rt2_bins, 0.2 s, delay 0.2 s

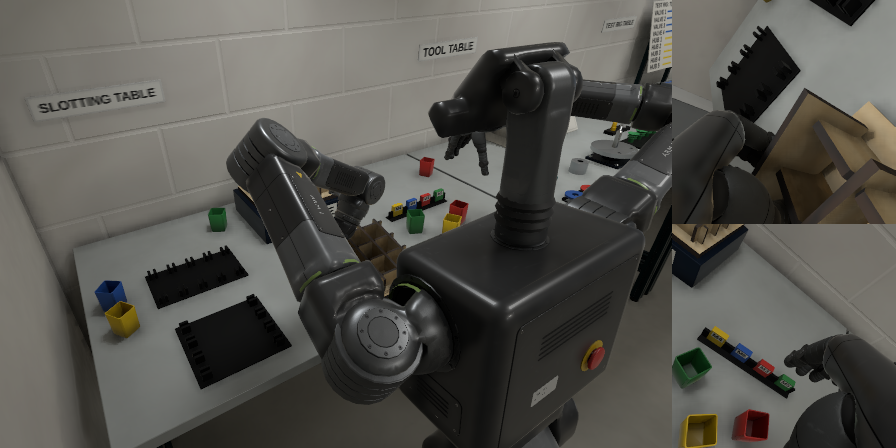R 425 -365 204, 0 0 -100, 100 0 0, 96, tips 15 -12 123, 21 106 124, 4 106 125, -13 107 122, -28 104 102. L 412 55 34, -19 2 -98, -3 -100 -2, 9, tips 14 -35 124, 23 -59 125, 4 -58 126, -11 -43 56, -22 -42 51. Base. Camera -223 430 634, 72 -45 -53, -54 -84 -1

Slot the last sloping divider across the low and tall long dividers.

0 128 128 128 128 128 128 0 128 128 128 128 128 128 128 128 128 128 128 128 128 128 128 127 128 132 128 128 128 221 128 128 128 129 127 128 128 128 128 128 128 129 128 128 129 128 128 128
